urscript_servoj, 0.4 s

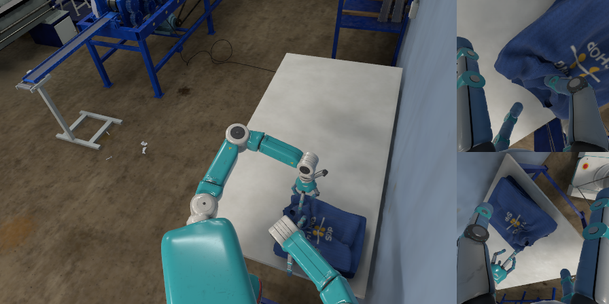R joints 120 27 -74 109 -81 77 147, 320 72 346, 29 18 -94, -77 62 -12, 126, tips 0 -73 123, 94 0 110, 0 73 123, -96 0 108. L joints 86 75 -87 101 -80 78 5, 469 354 190, 0 0 -100, 81 -59 0, 47, tips 0 30 124, 93 0 112, 0 -30 123, -93 0 111. Torso joints 468. Base. Camera 81 -422 1425, 8 67 -74, 97 -23 -11
servoj([2.0947, 0.4700, -1.2885, 1.8994, -1.4065, 1.3483, 2.5717]) # right
rq_move(0) # right
set_thumb([0.000, -0.073, 0.123]) # right
set_index([0.094, 0.000, 0.110]) # right
set_middle([0.000, 0.073, 0.123]) # right
set_ring([-0.096, 0.000, 0.108]) # right
servoj([1.4932, 1.3130, -1.5113, 1.7568, -1.4047, 1.3545, 0.0911]) # left
rq_move(161) # left
set_thumb([0.000, 0.030, 0.124]) # left
set_index([0.093, 0.000, 0.112]) # left
set_middle([0.000, -0.030, 0.123]) # left
set_ring([-0.093, 0.000, 0.111]) # left
set_torso([0.468])
set_base([0.000, 0.000, 0.0000])

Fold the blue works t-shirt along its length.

servoj([2.0918, 0.4676, -1.2874, 1.8959, -1.4073, 1.3458, 2.5619]) # right
set_thumb([0.000, -0.072, 0.123]) # right
set_index([0.097, 0.000, 0.108]) # right
set_middle([0.000, 0.074, 0.123]) # right
set_ring([-0.096, 0.000, 0.109]) # right
servoj([1.4915, 1.3158, -1.5116, 1.7562, -1.4049, 1.3537, 0.0878]) # left
set_thumb([0.000, 0.030, 0.123]) # left
set_index([0.095, 0.000, 0.109]) # left
set_ring([-0.096, 0.000, 0.108]) # left
set_base([-0.012, -0.007, 0.1364])
